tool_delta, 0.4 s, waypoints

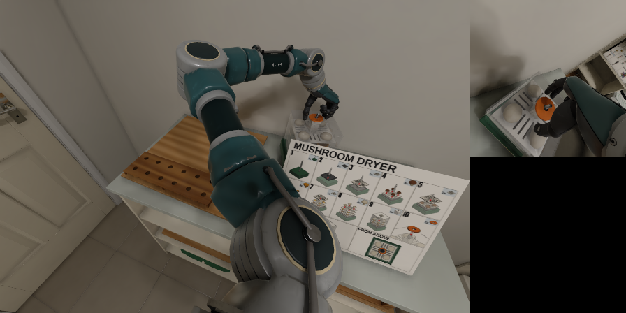R 301 373 583, -1 100 0, 98 1 19, 66, tips 15 6 124, 24 87 126, 6 87 126, -10 40 66, -22 39 60. Base. Head -68 45. Camera 613, 0 71 70, 100 0 0

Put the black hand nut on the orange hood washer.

R498500462500500500499t499500500i500500500m500501500r500500500l500500500 B500500500
